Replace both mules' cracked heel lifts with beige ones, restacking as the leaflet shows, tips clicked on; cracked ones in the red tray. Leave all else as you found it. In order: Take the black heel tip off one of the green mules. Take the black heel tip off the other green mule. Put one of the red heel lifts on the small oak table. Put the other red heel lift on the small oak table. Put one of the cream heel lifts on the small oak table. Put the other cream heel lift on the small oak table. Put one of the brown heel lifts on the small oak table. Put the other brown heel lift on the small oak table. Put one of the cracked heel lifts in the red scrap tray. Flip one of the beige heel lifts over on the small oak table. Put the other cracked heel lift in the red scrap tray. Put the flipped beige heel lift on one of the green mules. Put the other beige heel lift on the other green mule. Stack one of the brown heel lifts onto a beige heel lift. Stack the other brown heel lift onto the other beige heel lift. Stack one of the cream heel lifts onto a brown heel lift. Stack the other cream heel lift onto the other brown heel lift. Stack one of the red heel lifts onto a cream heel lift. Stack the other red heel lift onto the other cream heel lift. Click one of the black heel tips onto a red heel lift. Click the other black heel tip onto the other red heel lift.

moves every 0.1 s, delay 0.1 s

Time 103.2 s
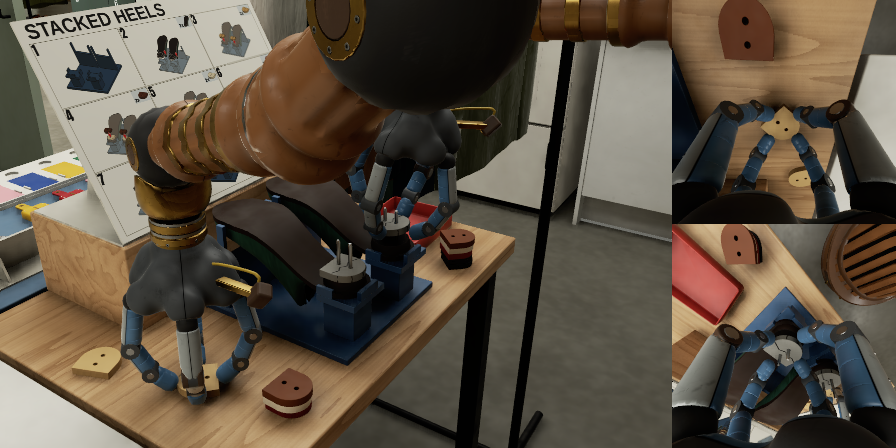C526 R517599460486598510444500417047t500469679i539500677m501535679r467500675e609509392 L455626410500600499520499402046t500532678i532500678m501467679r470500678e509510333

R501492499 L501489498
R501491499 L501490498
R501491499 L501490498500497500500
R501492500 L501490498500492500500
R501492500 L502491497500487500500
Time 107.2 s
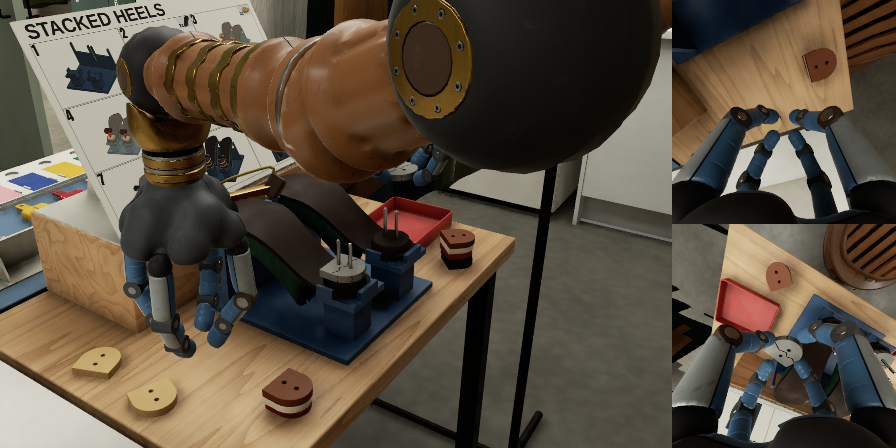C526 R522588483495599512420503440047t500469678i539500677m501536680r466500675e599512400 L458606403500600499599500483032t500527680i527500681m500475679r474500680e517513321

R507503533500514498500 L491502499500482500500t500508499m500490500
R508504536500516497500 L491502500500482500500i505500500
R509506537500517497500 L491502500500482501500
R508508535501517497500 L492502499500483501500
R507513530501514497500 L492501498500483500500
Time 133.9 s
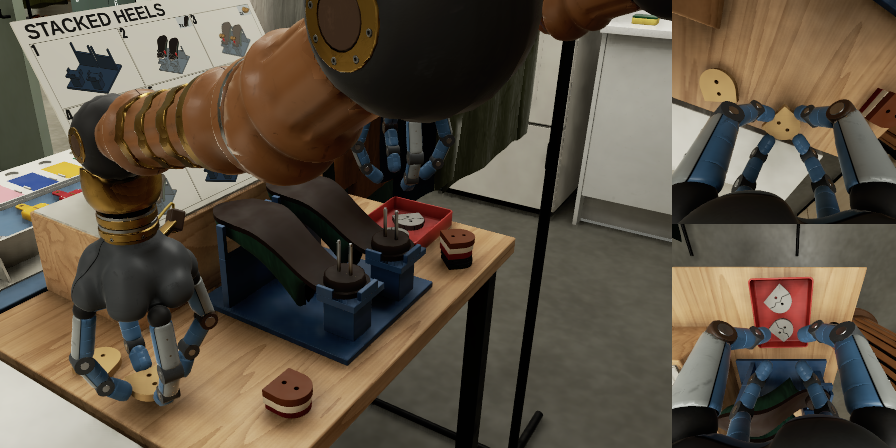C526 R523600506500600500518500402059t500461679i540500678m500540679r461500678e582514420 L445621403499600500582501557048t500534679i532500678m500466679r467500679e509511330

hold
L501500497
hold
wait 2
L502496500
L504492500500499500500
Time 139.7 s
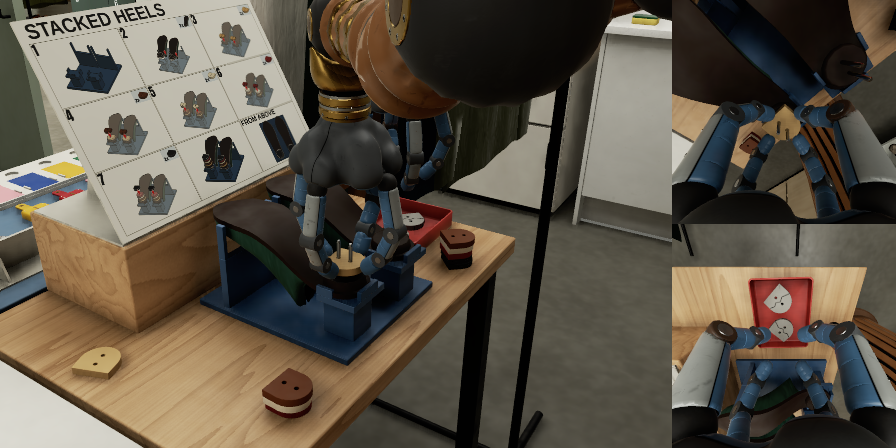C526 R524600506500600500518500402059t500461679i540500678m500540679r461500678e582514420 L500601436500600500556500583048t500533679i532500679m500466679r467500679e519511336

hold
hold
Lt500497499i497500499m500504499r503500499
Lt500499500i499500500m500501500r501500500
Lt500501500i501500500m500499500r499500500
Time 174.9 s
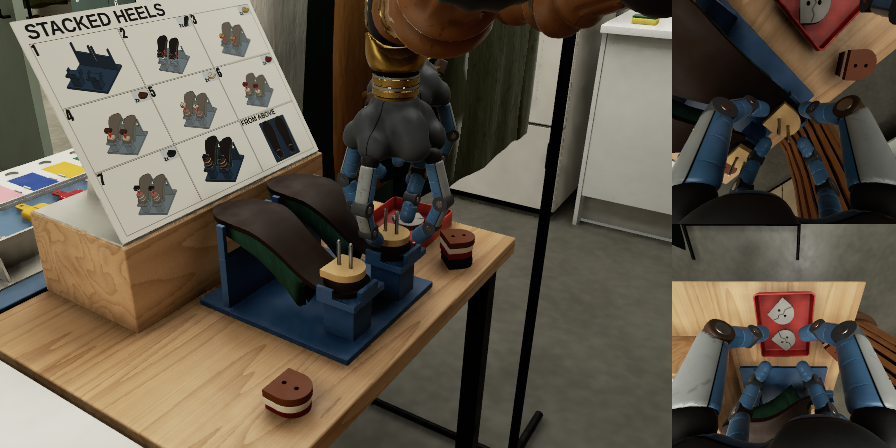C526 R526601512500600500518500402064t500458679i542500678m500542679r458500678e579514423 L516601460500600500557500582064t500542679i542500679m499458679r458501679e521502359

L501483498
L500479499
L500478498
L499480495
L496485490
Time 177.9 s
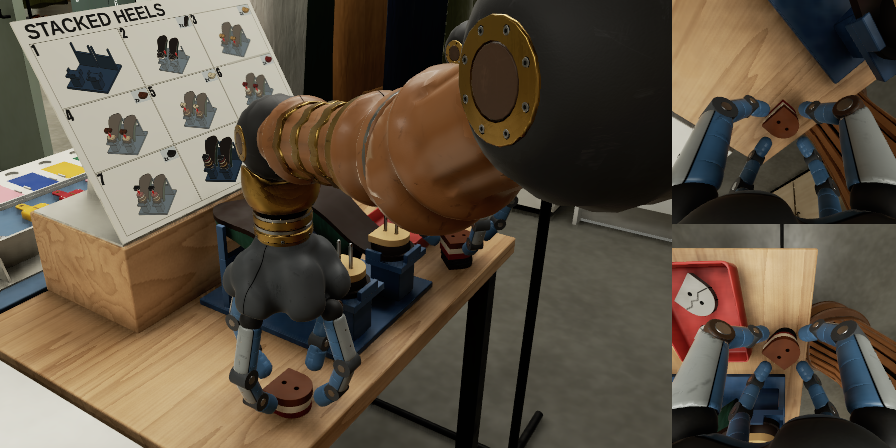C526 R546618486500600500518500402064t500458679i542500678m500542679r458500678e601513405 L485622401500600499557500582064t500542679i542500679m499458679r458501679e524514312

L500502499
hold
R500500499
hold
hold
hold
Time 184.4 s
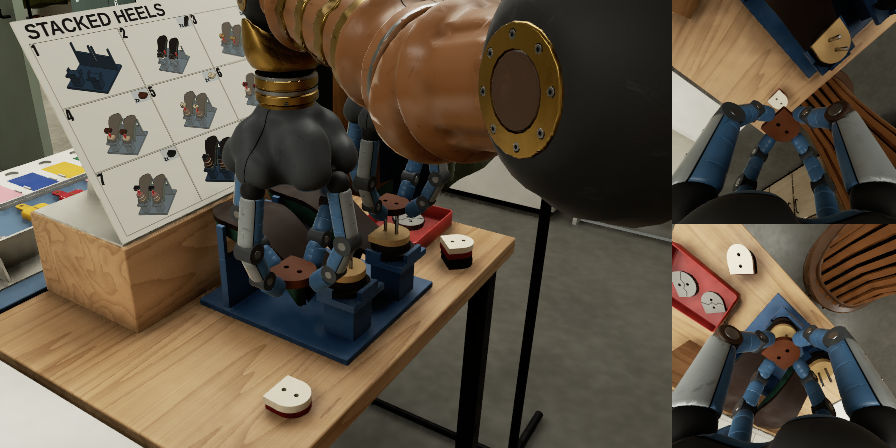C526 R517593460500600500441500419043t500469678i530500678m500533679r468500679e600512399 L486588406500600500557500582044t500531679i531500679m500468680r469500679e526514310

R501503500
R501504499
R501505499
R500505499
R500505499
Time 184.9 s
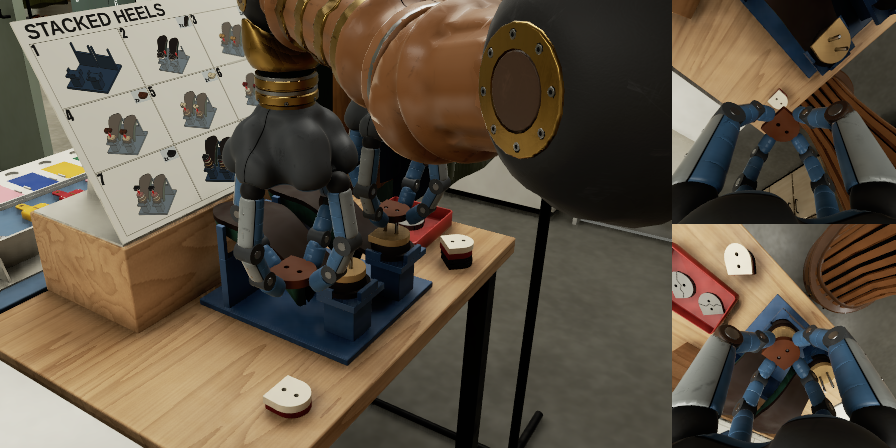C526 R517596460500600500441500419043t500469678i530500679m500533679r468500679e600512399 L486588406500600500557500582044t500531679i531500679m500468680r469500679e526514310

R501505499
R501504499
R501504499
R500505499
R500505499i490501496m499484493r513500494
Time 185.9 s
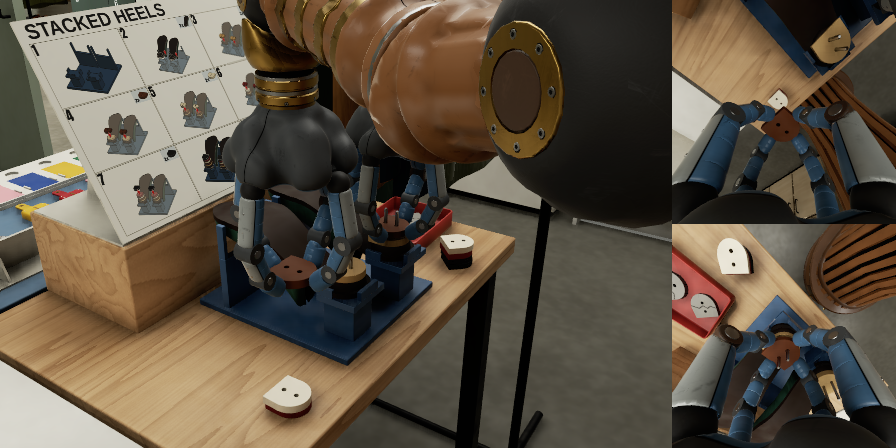C526 R517601460500600500441500419043t500469678i531500679m500533679r468501678e600512399 L486588406500600500557500582044t500531679i531500679m500468680r469500679e526514310

hold
R500499499
hold
Rt500505498i495500498m499492497r506500498
Rt500501500i499500500m500499500r501500500
Rt500499500i501500500m500501500r499500500
Rt500499500i502500500m500502500r499500500
Rt500498499i502500499m500502499r498500499
Rt500497500i503500500m500502500r497500500
Rt500491500i509500500m500507500r492500500
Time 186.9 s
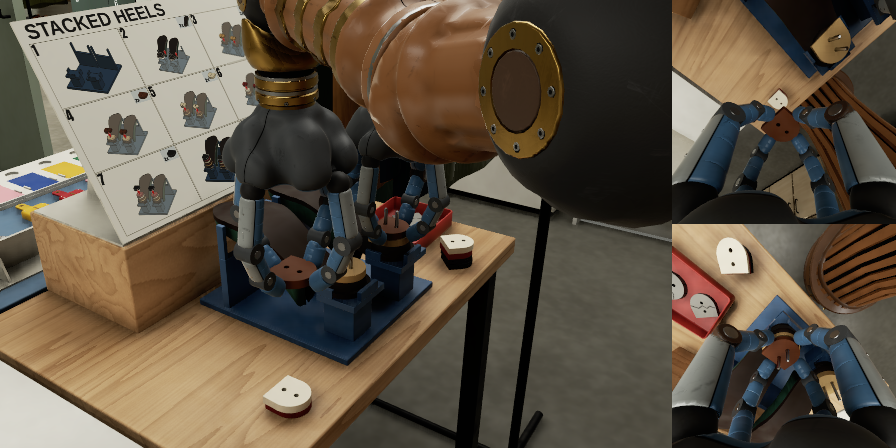C526 R517602460500600500441500419048t500467679i533500679m501535679r466501679e600512399 L486588406500600500557500582044t500531679i531500679m500468680r469500679e526514310

Rt500493500 Li484499493r512500495
Rt500495500
Rm499502500
hold
hold
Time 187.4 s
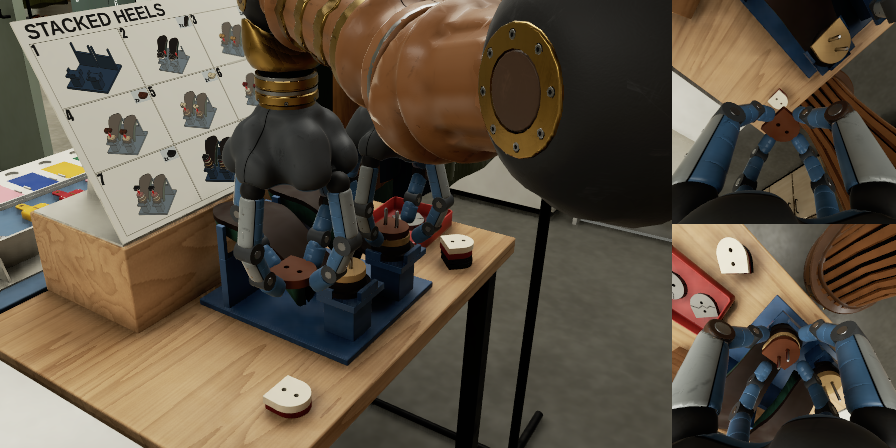C526 R517602460500600500441500419064t500458679i542500679m500542679r458501679e600512399 L486588406500600500557500582044t500531679i531500679m500468680r469500679e526514310

R501498499
R501494499
R501488499
R501482498
R501479499
R501477500
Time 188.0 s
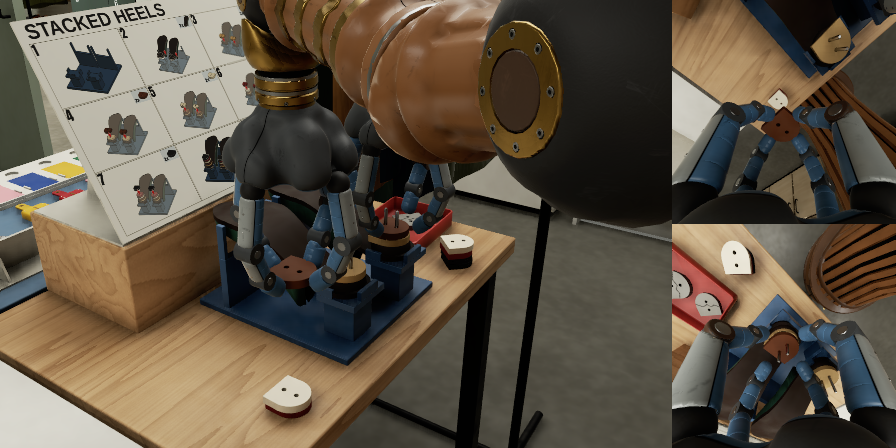C526 R517597460500600500441500419064t500458679i542500679m500542679r458501679e600512399 L486588406500600500557500582044t500531679i531500679m500468680r469500679e526514310

R505480503500497500500
R511487508500492500500
R517494514500488500500
R522499520500485500500
R526500522500483500500 L502499501
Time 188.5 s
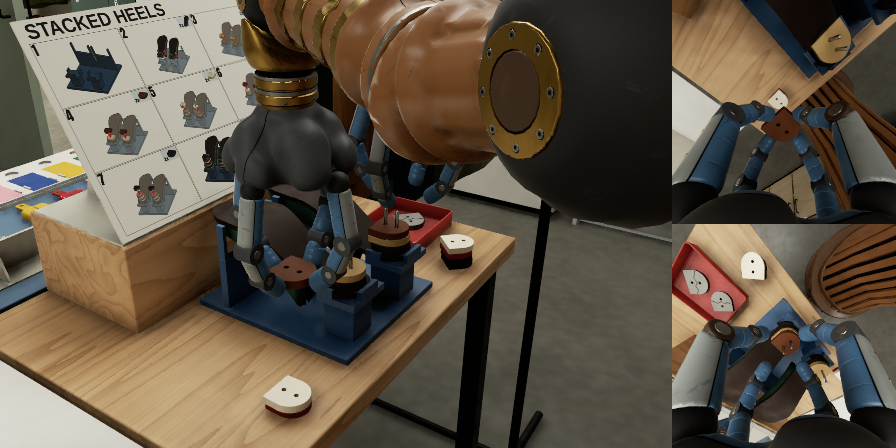C526 R521588464500600500451500413064t500458679i542500679m500542679r458501679e602512398 L486588406500600500557500582044t500531679i531500679m500468680r469500679e526514310

R526501521500482500500e502499499 L503499503
R525501521500482500500 L505499508
R525502521501482500500 L507499514t501490496i484500493
R522505519501482500500 L510498520
R520510516501483499500 L513497526501499500500
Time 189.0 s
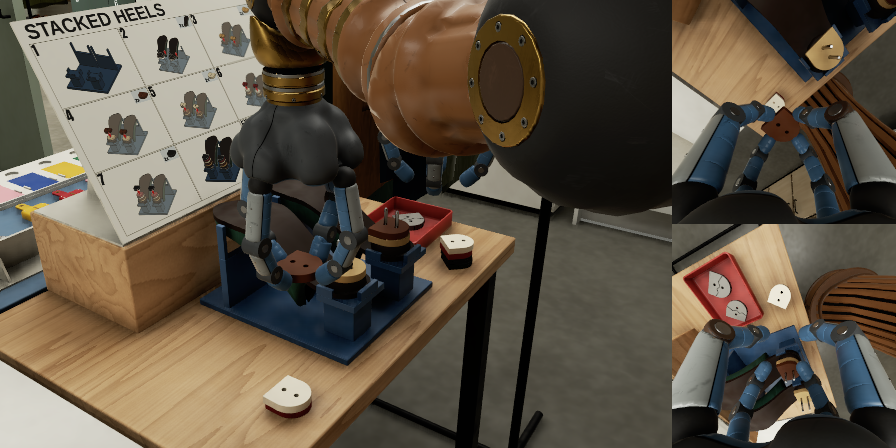C526 R535589476499600500483500401064t500458679i542500679m500542679r458501679e604511399 L488588410500600500557500582044t500531679i531500679m500468680r469500679e525514313

R517516513501486499500 L515496530
R514522511500489500500 L516497533
R511529508500492500500 L516498531
R508535505501493500500 L513498527
R506535502501493500500 L510499520
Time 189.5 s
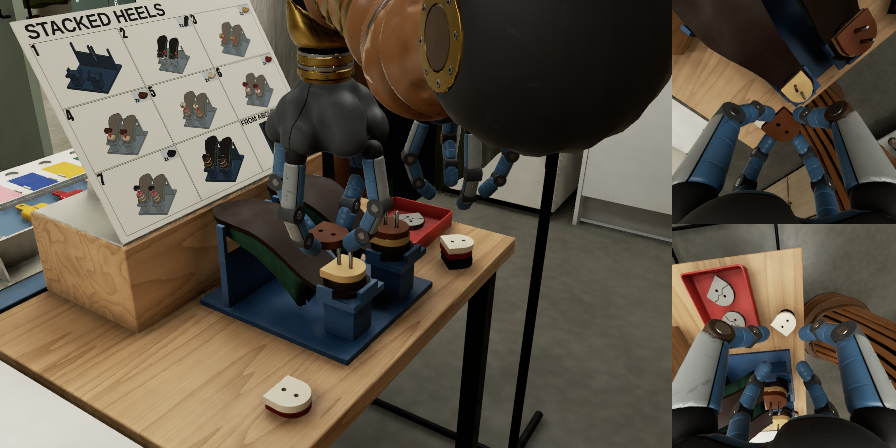C526 R543600484500600499509499400064t500458679i542500679m500542679r458501679e604512402 L496587427500600500556500583044t500531679i531500679m500468680r469500679e521513326

R504530500501494500500 L507502513
R503522500501496500500 L505507508
R502516499501498500500 L503509506
R501512499 L503509504
R501511499 L502508503
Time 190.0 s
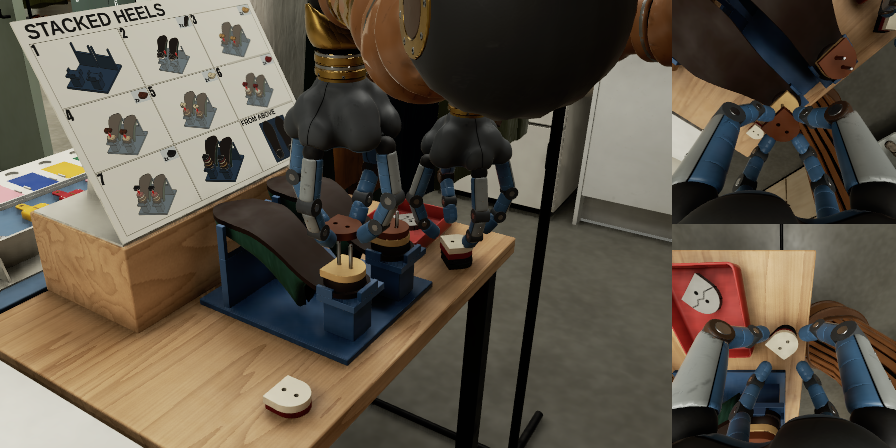C526 R545616486500600499518499402064t500458679i542500679m500542679r458501679e602512405 L500590435500600500556500583044t500531679i531500679m500468680r469500679e520511333

R501510499 L501505501500499501500
R500507499 L501501500
R500504498 L501499499501500500500
hold
hold
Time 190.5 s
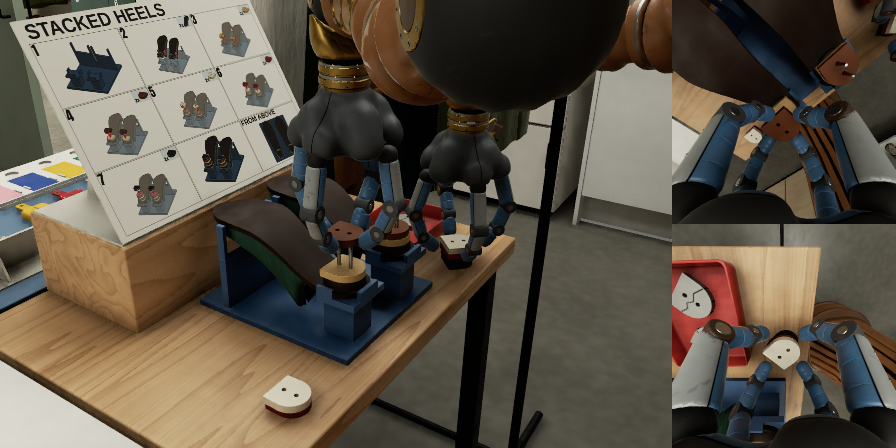C526 R545621486500600500518500402064t500458679i542500679m500542679r458501679e601513406 L500592437500600500555500583044t500531679i531500679m500468680r469500679e520511334

R501499499
hold
Lt501490495i484500492r511499495
hold
Rt500505500i495500500m500494500r505499500
L501501498500501500500
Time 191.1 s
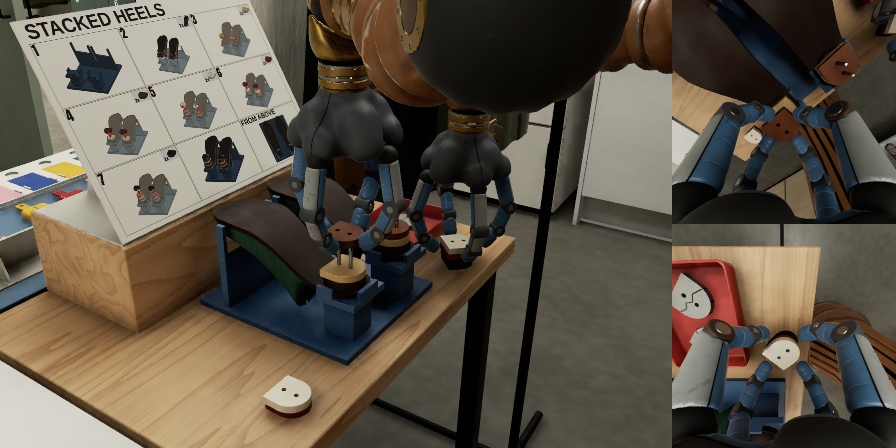C526 R546621486500600500518500402064t500458679i542500679m500542679r458501679e601513406 L500592437500600500555500583044t500531679i531500679m500468680r469500679e520511334

Rt500505500i495500500m500494500r505500500 L502503498
Rt500505500i495500500m500494500r505500500 L501503499
Rt500505500i495500500m500494500r505500500 L501503499
Rt500505500i495500500m500494500r505500500 L500503498
Rt500505500i495500500m500494500r505500500 L500504498
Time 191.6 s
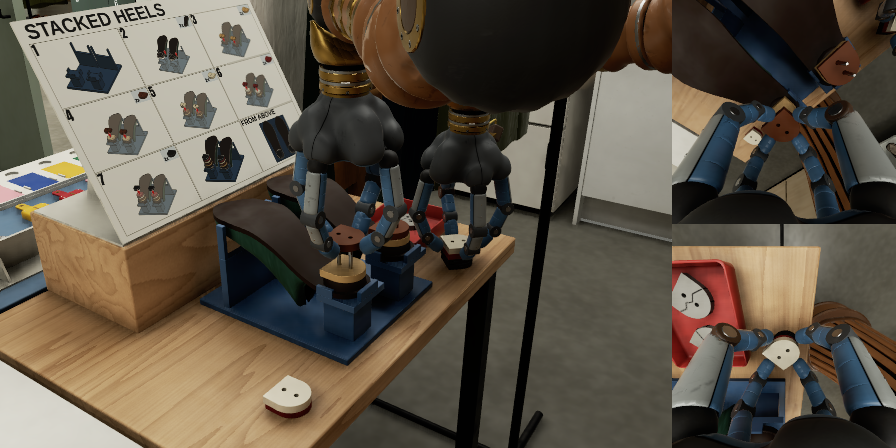C526 R546621486500600500518500402047t500467679i535500679m500533679r466500679e601513406 L500594437500600500556500583044t500531679i531500679m500468680r469500679e520511335

Rt500499500i495500500m500499499r506500500 L500504499
Ri498500500r500500499 L501504499
Rt500505498i495500498m500492497r506500497 L501504499
Rt500509497i490500495m500487495r511500495 L500505498
Rt500511495i486500493m500483493r515500493 L500505498t501490496i485501493m502517492
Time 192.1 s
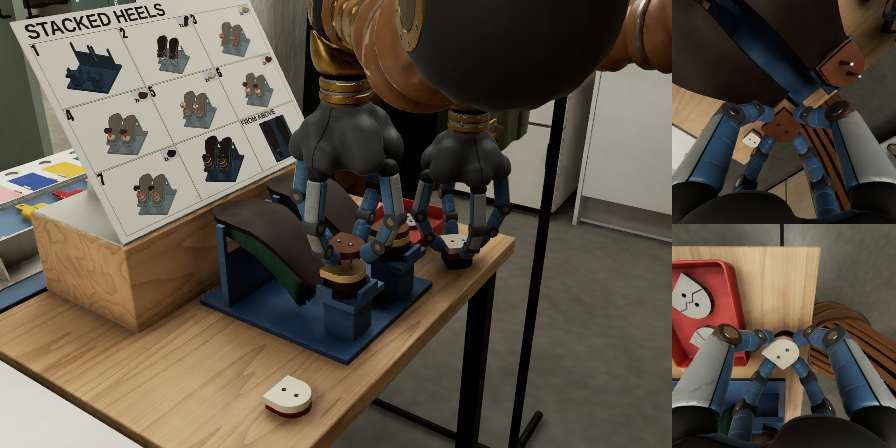C526 R546621486500600500518500402044t500468679i531500679m500531679r468500679e601513406 L500597437500600500556500583044t500531679i531500679m500468680r469500679e520511335

Rt500510496 L501505498
L501504499
Rr514500494 L500504499
L500504499
L500504498
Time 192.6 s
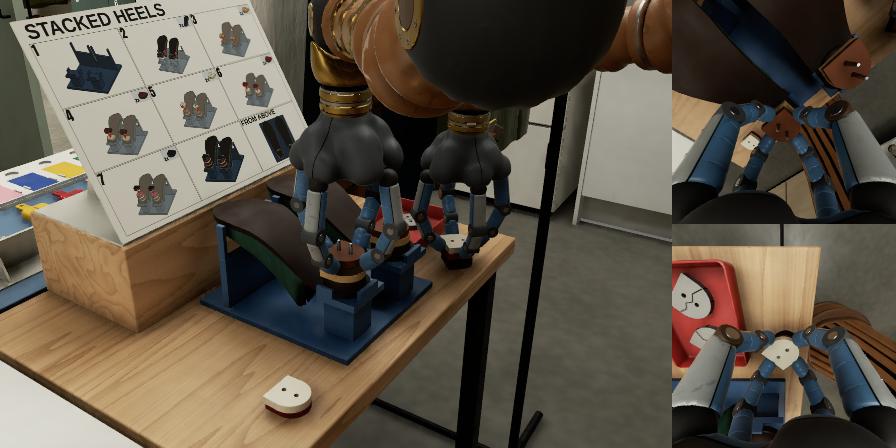C526 R546621486500600500518500402041t500469679i530500679m500530679r469500679e601513406 L500600436500600500556500583044t500531679i531501679m500468679r469500679e520511335

L500504498
L500503499
L501501499
hold
hold
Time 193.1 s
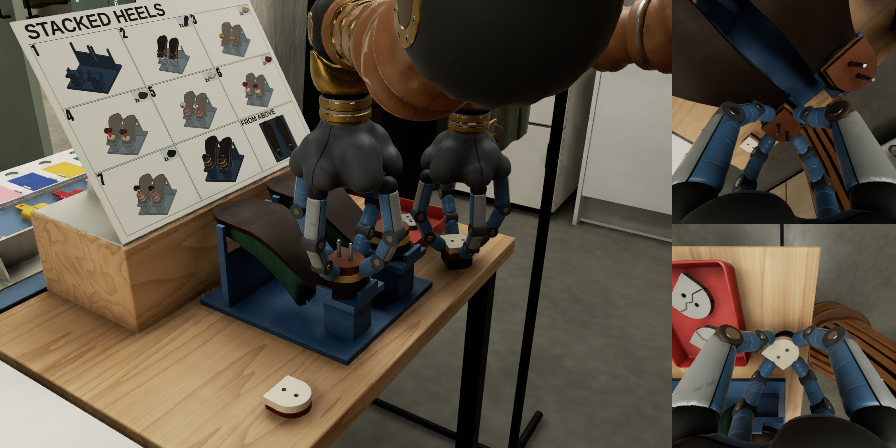C526 R546621486500600500518500402041t500469679i530500679m500530679r469500679e601513406 L500602436500600500556500583044t500531679i531501679m500468679r469500679e519511336

Lt500495498i492500497m501508497r506500498
Lt500499500i499500500m500501500r501500500
Lt500501500i501500500m500499500r499500500
Lt500502500i501500500m500499500r498500500
Lt500502499i502500499m500498499r498500499
Lt500503499i502500499m500498499r497500499
Lt500508500i508500500m500492500r492500500
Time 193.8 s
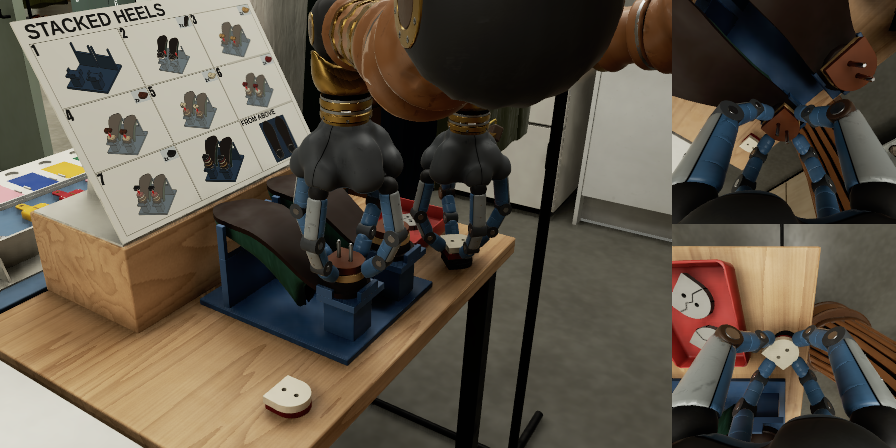C526 R546621486500600500518500402041t500469679i530500679m500530679r469500679e601513406 L500602436500600500556500583049t500534679i534501679m500465679r467500679e520511336

Rt500511495i488500495 Lt500507500m500493500
Lt500504500m500495500
Li502499500
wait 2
L500497499
L500494499
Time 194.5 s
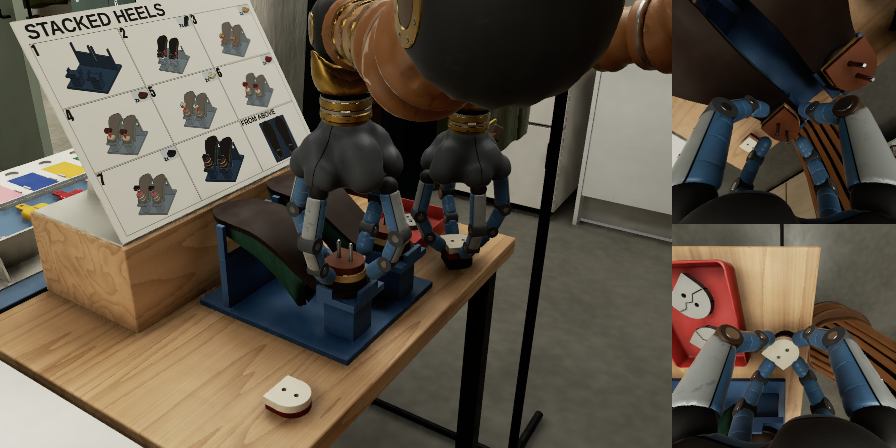C526 R546621486500600500518500402041t500469679i530500679m500530679r469500679e601513406 L500602436500600500556500583063t500541679i541500679m500458679r459500679e520511336

L500490498
L501484498
L501479498
L500477499
L499480496
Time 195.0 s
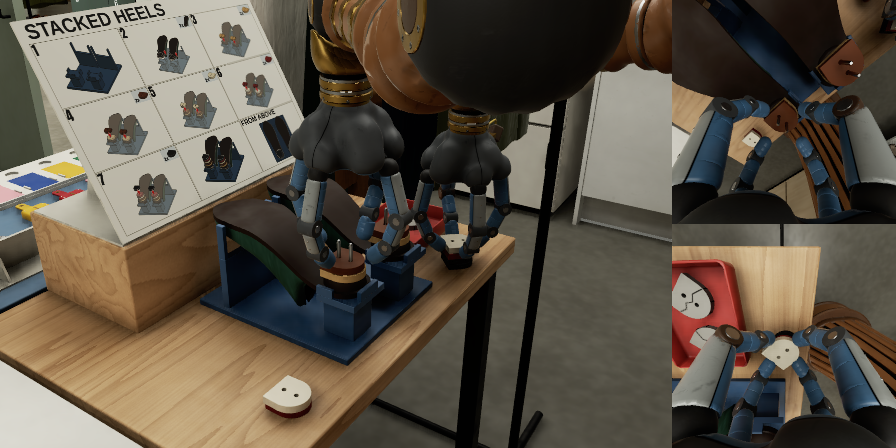C526 R546621486500600500518500402041t500469679i530500679m500530679r469500679e601513406 L501595436500600501556500583063t500541679i541500679m500458679r459500679e520511334

L497485491
L492492482
L488498472
Rm499483493r513501495 L484501464
L482502458
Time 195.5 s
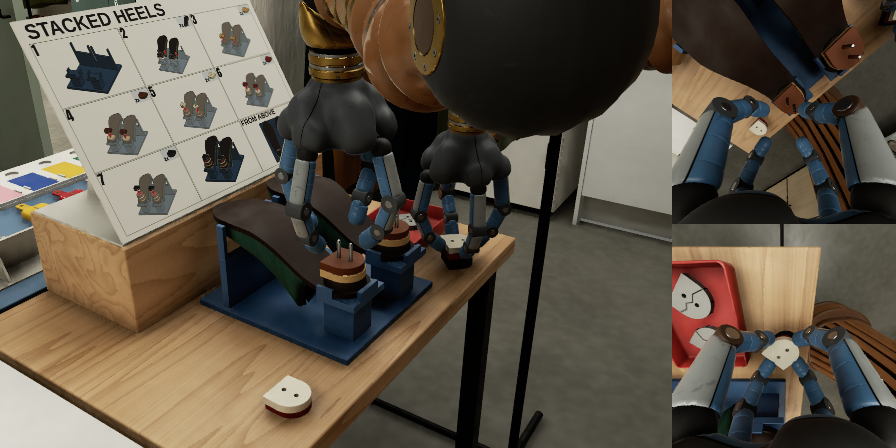C526 R546621486500600500518500402041t500469679i530500679m500530679r469500679e601513406 L497588429500600501556500583063t500541679i541500679m500458679r459500679e521513327

L482504457
L484508461
L486515469
L490522477
L493529483
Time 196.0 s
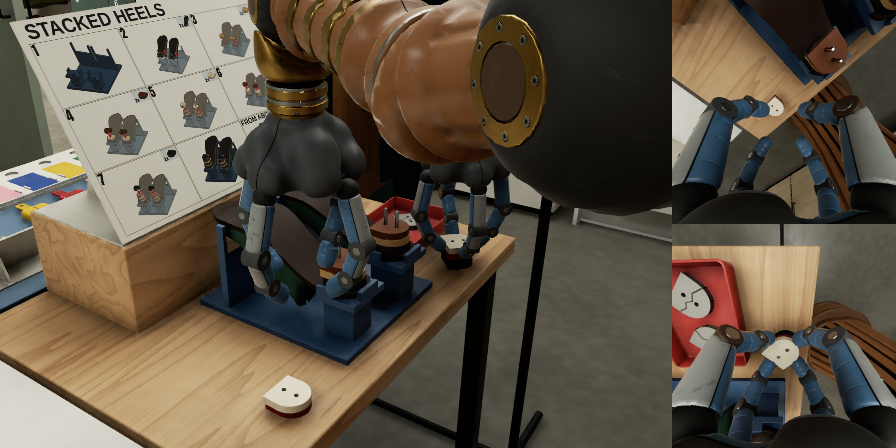C526 R546621486500600500518500402041t500469679i530500679m500530679r469500679e601513406 L488592408500600501556499583063t500541679i541500679m500458679r459500679e525514311

L495535489
L497537492
L498536493
L499531494
Ri489500495m499483491 L500524495
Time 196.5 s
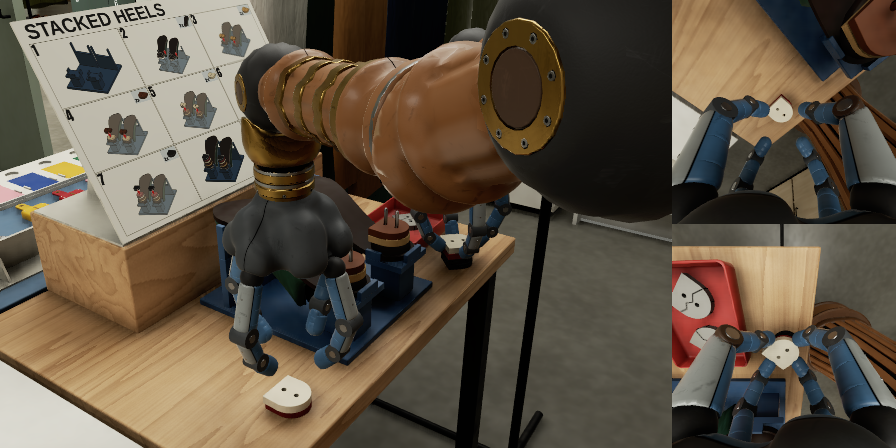C526 R546621486500600500518500402041t500469679i530500679m500530679r469500679e601513406 L485612403500600500556500583063t500541679i541500679m500458679r459500679e525514311

L500518496
L500513497
L500510498
L500510499500501500500
L500509499
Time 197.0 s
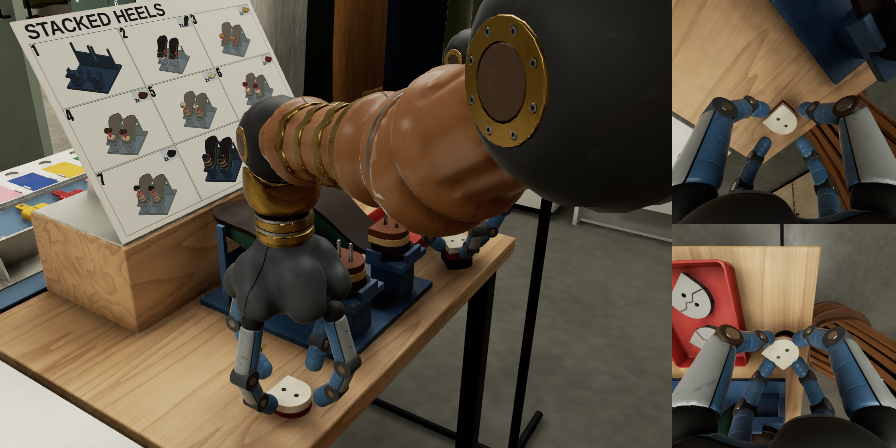C526 R546621486500600500518500402041t500469679i530500679m500530679r469500679e601513406 L485622401500600500556500583063t500541679i541500679m500458679r459500679e525514312

L500507499
L501504499
L501502499
hold
hold
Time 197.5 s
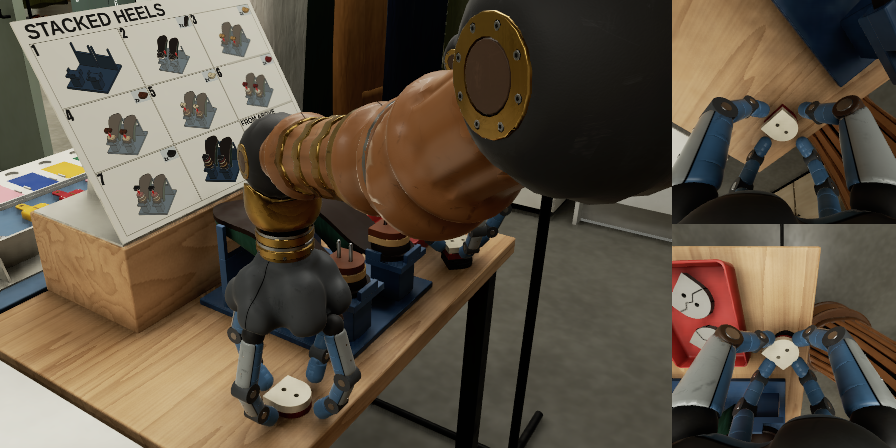C526 R546621486500600500518500402041t500469679i530500679m500530679r469500679e601513406 L485626401500600500557500582063t500541679i541500679m500458679r459500679e524514314

hold
Lt500495500i494500500m500506500r505500500
hold
Lt500495500i494500500m500506500r505500500
Ri490501496m499483492r514500494 Lt500495500i494500500m500506500r505500500
Lt500495500i494500500m500506500r505500500
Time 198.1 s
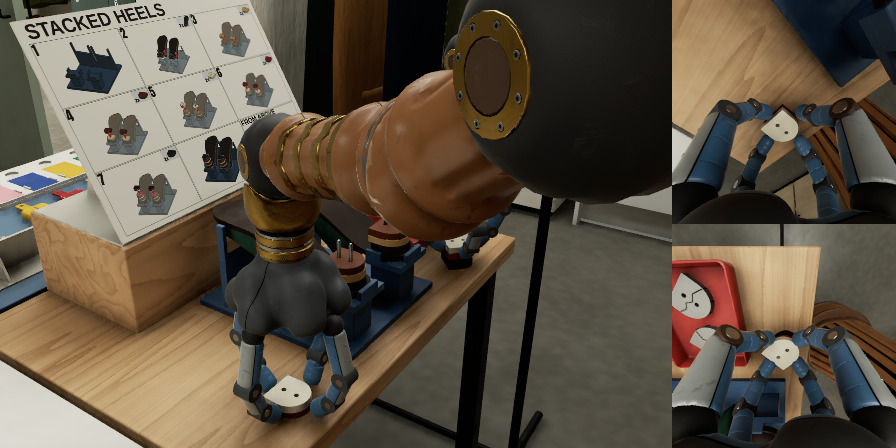C526 R546621486500600500518500402041t500469679i530500679m500530679r469500679e601513406 L485626401500600500557500582052t500536679i535500679m500464679r464500679e524514314

Lt500495500i494500500m500506500r505500500
Lt500495500i494500499m500506499r506500500
Lt500499500i497500499m500503499r502500500
Lt500496498i493500497m500508497r506500497
Lt500493496i488500494m500513494r511500494
Lt500490495i485500493m500516493r514500493
Lm500515493
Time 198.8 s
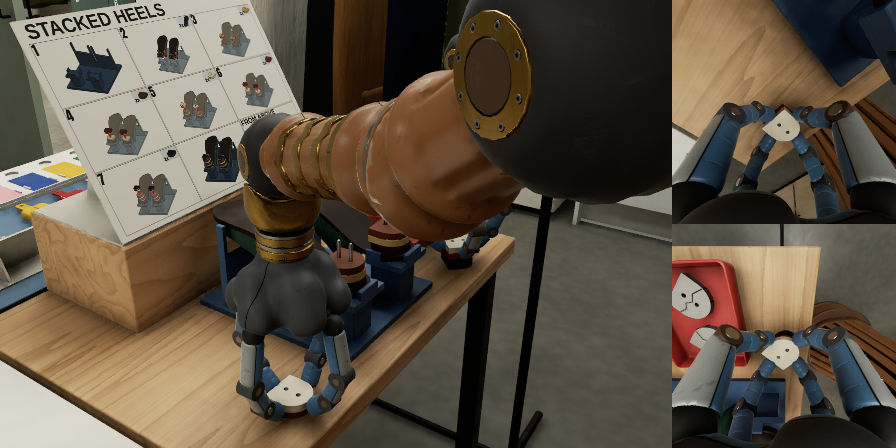C526 R546621486500600500518500402041t500469679i530500679m500530679r469500679e601513406 L485626401500600500557500582043t500531679i530500679m500469680r469500679e524514314

Lt500491496
hold
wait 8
R500496499 L500496499
R500492499 L500492499
R500488498 L501489499
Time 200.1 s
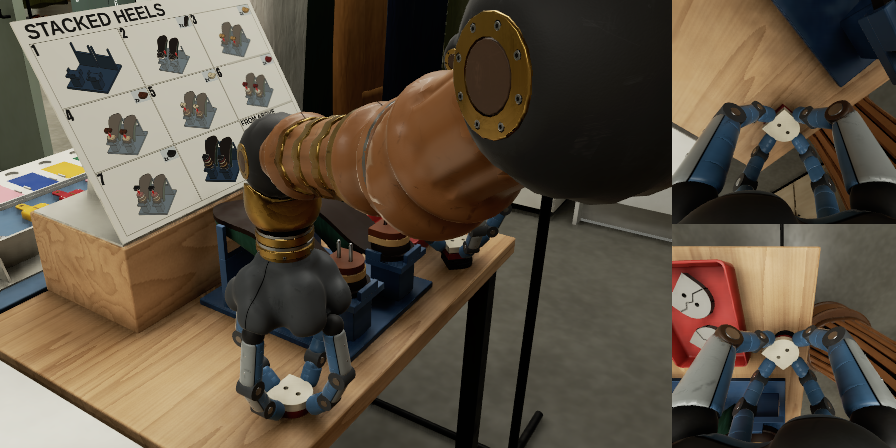C526 R546621486500600500518500402041t500469679i530500679m500530679r469500679e601513406 L485625401500600500557500582042t500531679i530500679m500469679r469500679e524514314

R500484498 L501486499
R499480497500503500500 L501482500
R498475496500506500500 L502479501
R496468495500508500500 L502475502
R494463493500510500500i490499496m498483492r514501494e502499491 L501471503
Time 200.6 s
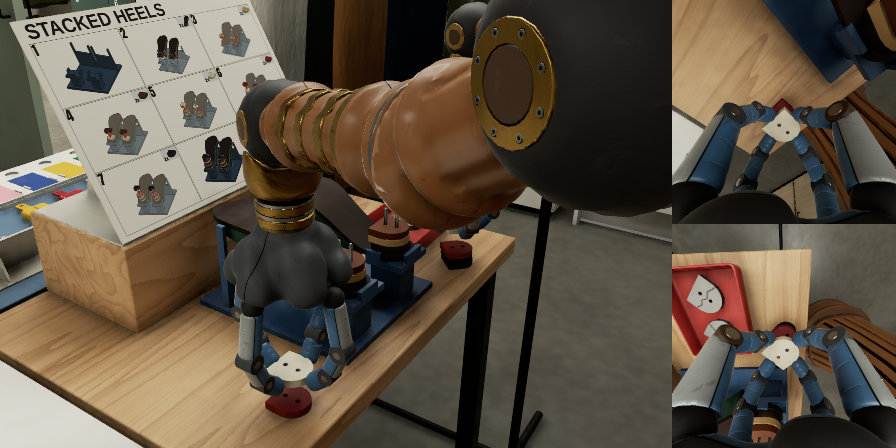C526 R545611485500600500514500401041t500469679i530500679m500530679r469500679e603512403 L485616402500600500557500582042t500531679i530500679m500469679r469500678e525514311

R492460492500512500500 L502468504
R490461490500513500500 L503467503
R487469487499514500500 L502467503e497500498
R484478485499515500500 L502469503
R480486482499516500500 L503473503
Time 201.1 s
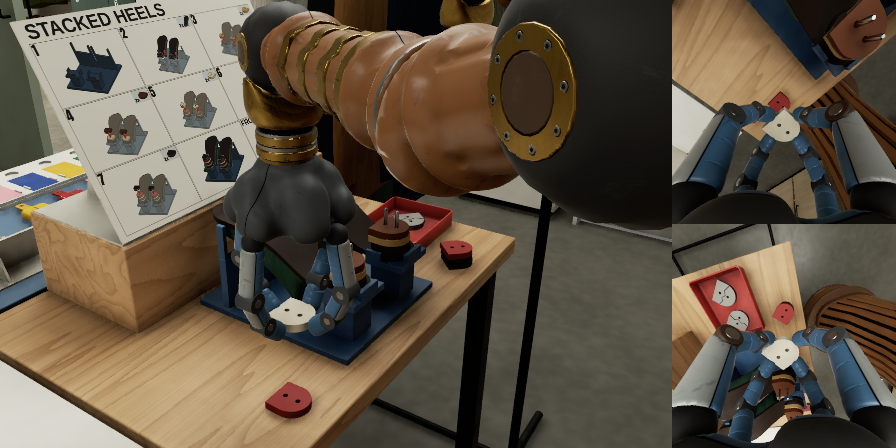C526 R540591480499600501490501400041t500469679i530500679m500530679r469500679e605511399 L486599404500600500557500582042t500531679i530500679m500469679r469500678e526514309

R478492479499517500500 L502478502
R475496478500517500500 L502485501
R474499476500517500500 L501491500
R475500476499517500500 L500495499
R477500478499515500500
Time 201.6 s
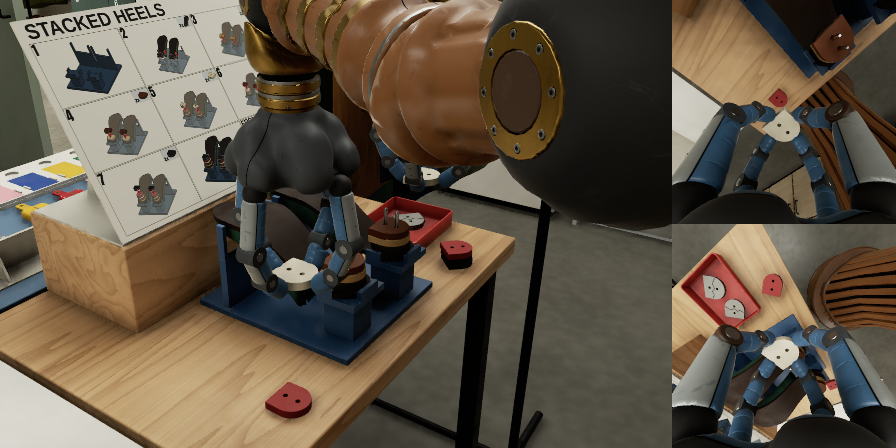C526 R527587469500600501458501409041t500469679i530500679m500530679r469500679e603512398 L487589406500600500557500582042t500531679i530500679m500469679r469500678e526514309

R482502483499511500500
R487504488500507501500 L501500499
R492508492500503501500 Lm501514493r512500495
R495511493
R497509495
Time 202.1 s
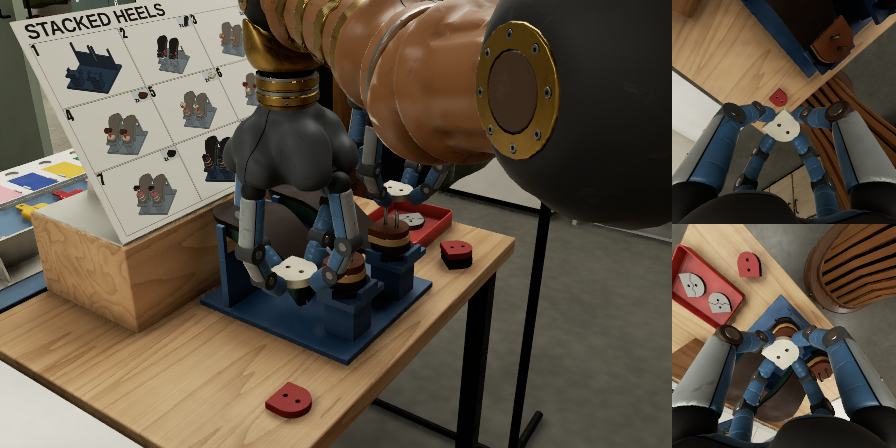C526 R518590461500600500442500418041t500469679i530500679m500530679r469500679e601512398 L487588406500600500557500582042t500531679i530500679m500469679r469500678e525514309

R498506496
R499503497
hold
Rt500512495i490501496m499483492r514500494
hold
hold
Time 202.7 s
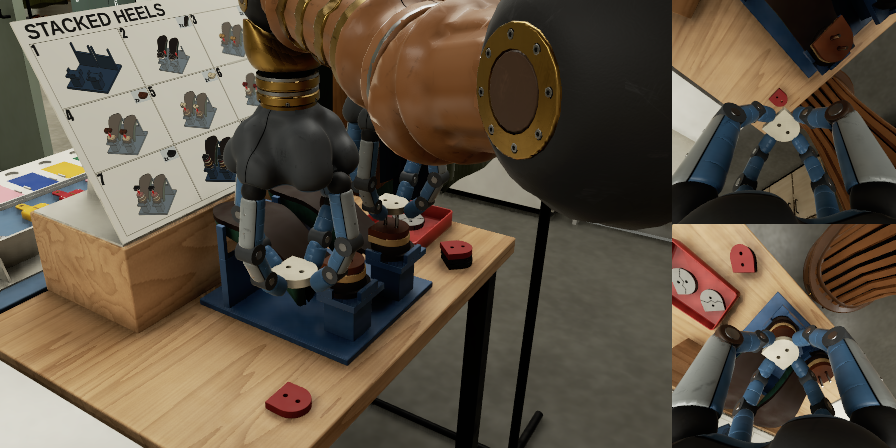C526 R516593460500600500442500418041t500469679i530500679m500530679r469500679e601512399 L487588406500600500557500582042t500531679i530500679m500469679r469500679e525514309

R501500499
R501502499
R501503499
R500502499
R500503499
R500504498
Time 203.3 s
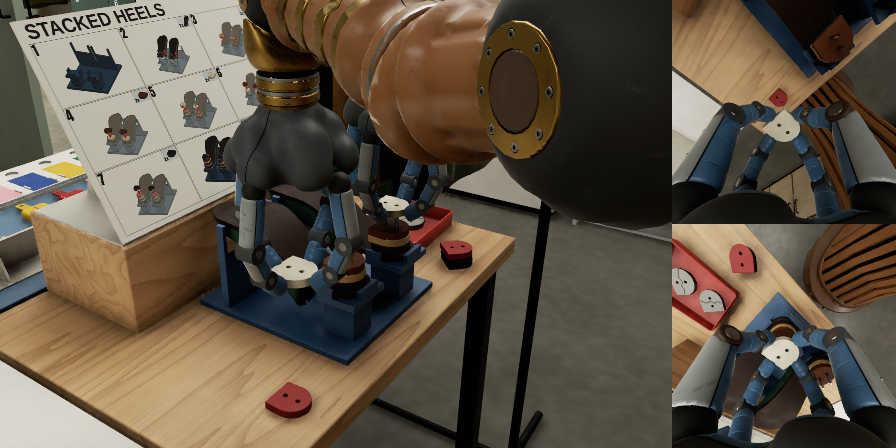C526 R516594460500600500442500418041t500469679i530500679m500530679r469500679e601512399 L487588406500600500557500582042t500531679i530500679m500469679r469500679e525514309

R500505498
R500504499
R501504499
R501504498
R501504498
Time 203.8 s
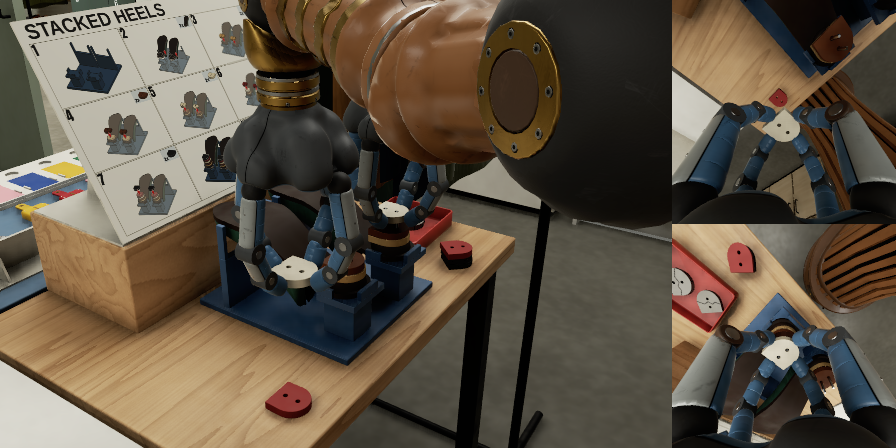C526 R516596460500600500442500418041t500469679i530500679m500530679r469500679e600512399 L487588406500600500557500582042t500531679i530500679m500469679r469500679e525514309

R501504498
R500505499
R500504499
R500502499
hold
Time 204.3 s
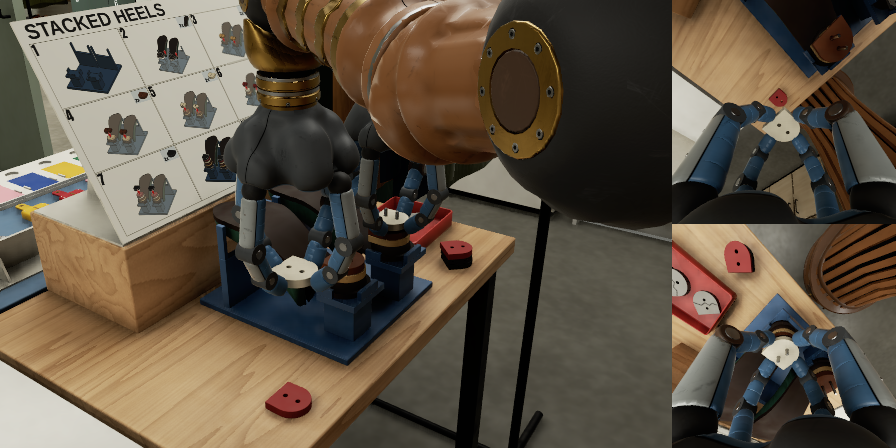C526 R517599460500600500442500418041t500469679i530500679m500530679r469500679e600512399 L487588406500600500557500582042t500531679i530500679m500469679r469500679e525514309

hold
Rt500509496i492500497m499487495r510500496
Rt500503499i497500499m500496498r504500499
Rt500499500i501500500m500501500r499500500
Rt500499500i501500500m500501500r499500500 Lm502514494
Rt500498500i502500500m500502500r498500500
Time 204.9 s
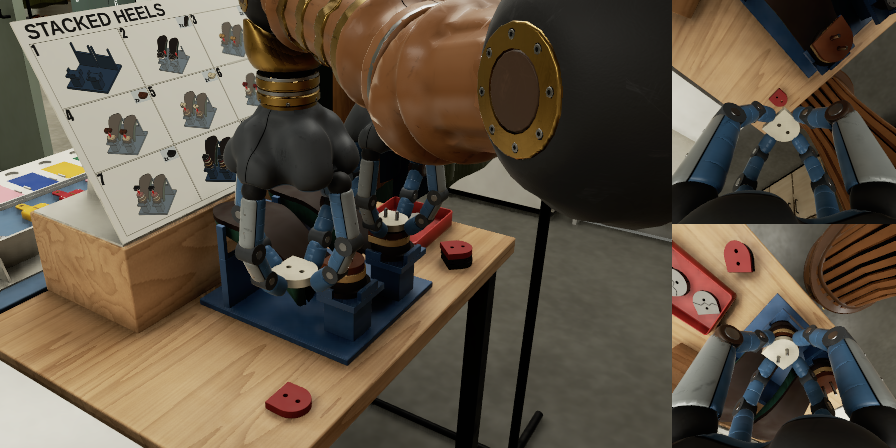C526 R516599460500600500442500418044t500467679i531500679m500531679r468500679e600512399 L487588406500600500557500582042t500531679i530500679m500469679r469500679e525514309

R501500499t500498500i502500500m500502500r498500500
Rt500495499i506500499m500506499r495500499
Rt500494500i508500500m500508500r493500500
Rt500495500i506500500r494500500
Rt500498500r497500500
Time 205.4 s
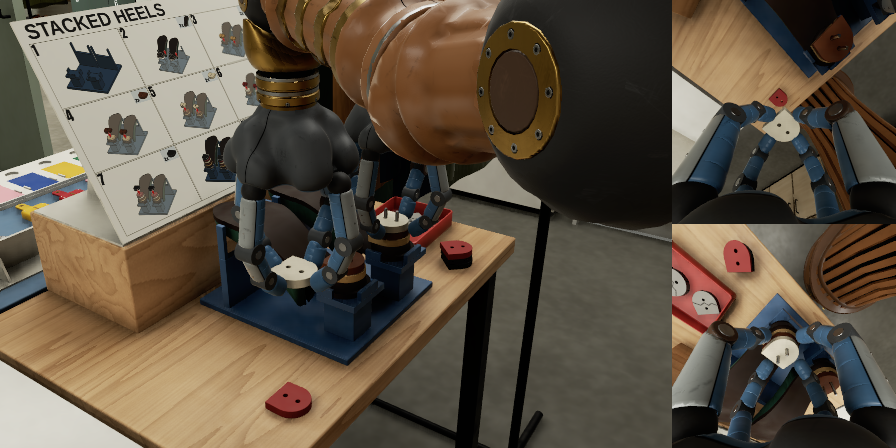C526 R517599460500600500442500418057t500461679i538500679m500538679r462500679e600512399 L487588406500600500557500582042t500531679i530500679m501469679r469500678e525514309

hold
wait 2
R500496499
R500491499
R501485499 Li485500493m500513495
R501481499
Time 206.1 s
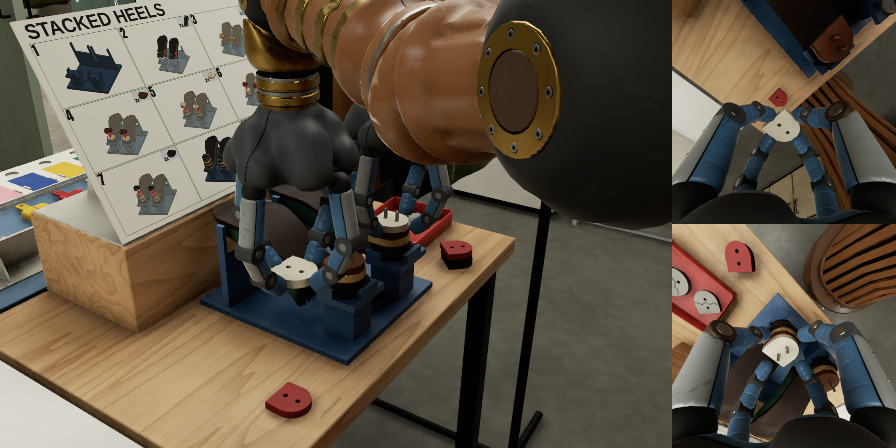C526 R516597460500600500442500418060t500460679i540500679m500540679r460500679e600512399 L487588406500600500557500582042t500531679i530500679m501469679r469500678e525514309

R502480500
R505482503500498500500
R512489510500492500500e500499498
R520496516500486499500
R524500520500483499500
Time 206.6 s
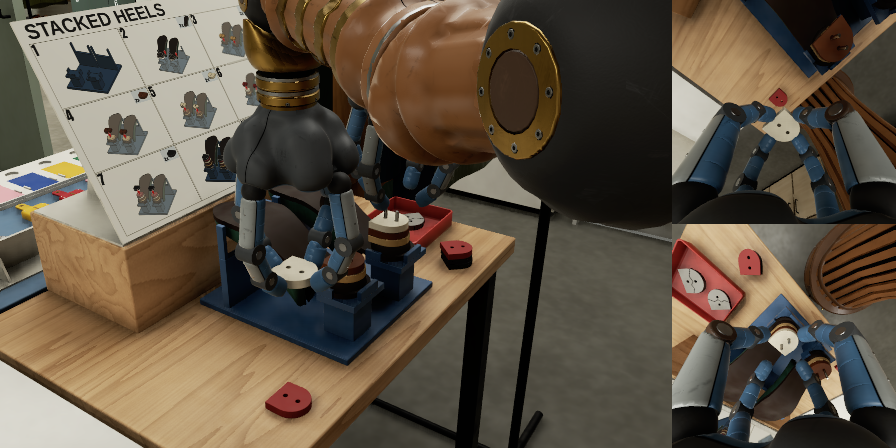C526 R519588462499600500447500415060t500460679i540500679m500540679r460500679e602512398 L487588406500600500557500582042t500531679i530500679m500469679r469500679e525514309

R525500521500483500500 L501500500
R526500522500483500500 L502499502
R526501522501482500500 L503499506
R524504520501483500500 L506499511
R522507518500483500500 L508498517
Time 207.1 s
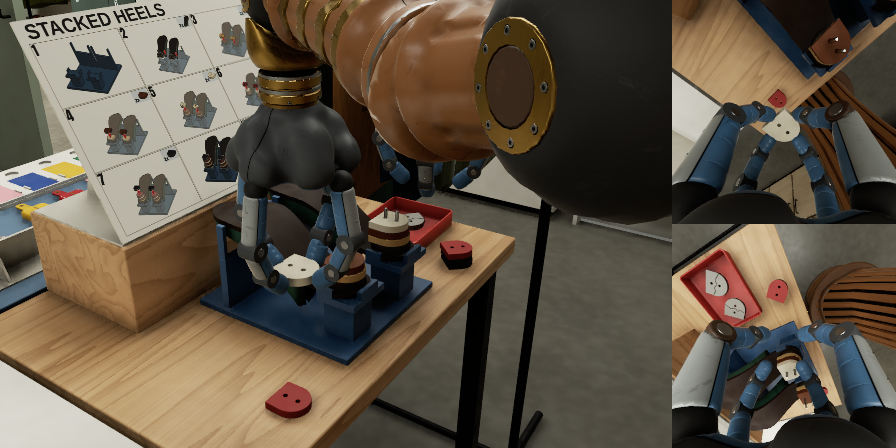C526 R533589475500600500478500402060t500460679i540500679m500540679r460500679e604511399 L487588407500600500557500582042t500531679i530500679m500469679r469500679e525514310

R520511515500485500500 L511498523
R517516513501487500500 L514498528
R513524510501490499500 L516497532
R510531507501492499500 L516497533
R508536505501493500500 L514498530
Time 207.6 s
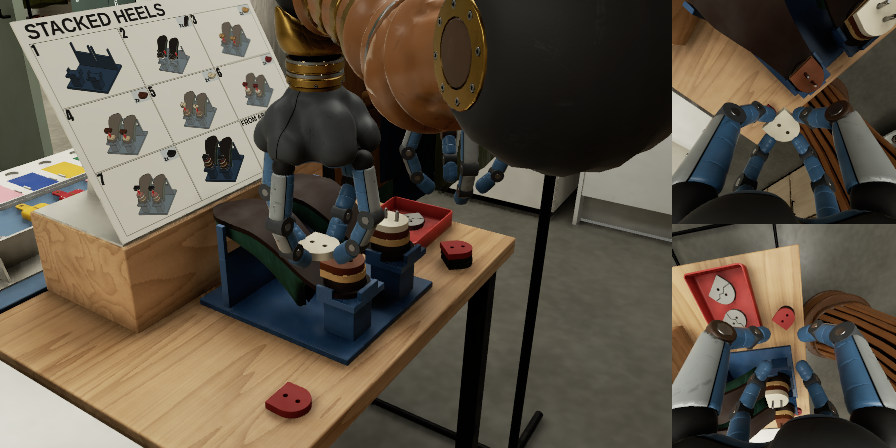C526 R543598483500600499505499400061t500460679i540500679m500540679r460500679e605512401 L494587421500600499557500582042t500531679i530500679m500469679r469500679e522513322

R505537502501494501500 L511499524501499500500
R504532501501495500500 L508502516
R503525500501496500500 L506505510501500500500
R502517499501497500500 L504507507
R501512499 L503509505
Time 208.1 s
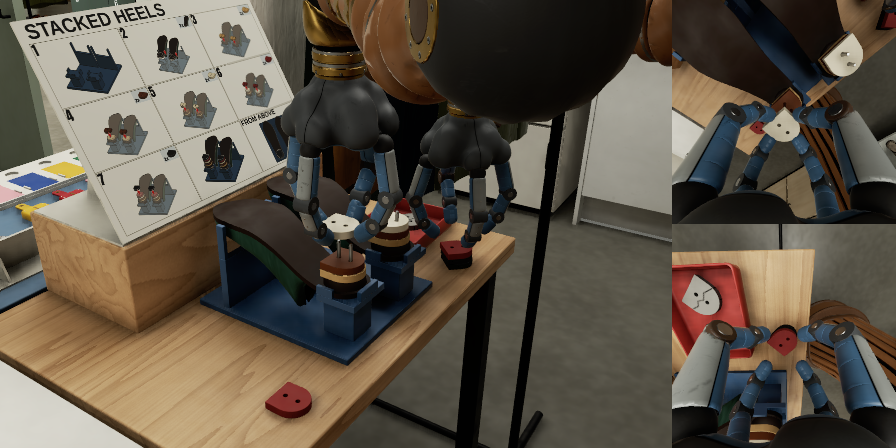C526 R545616486500600499517499401061t500460679i540500679m500540679r460500679e602512405 L499589434500600500556500583042t500531679i530500679m500469679r469500679e521511332

R501510499 L503509503
R501510499 L502506502
R500508499 Li485499493m501514494
R500506498
hold
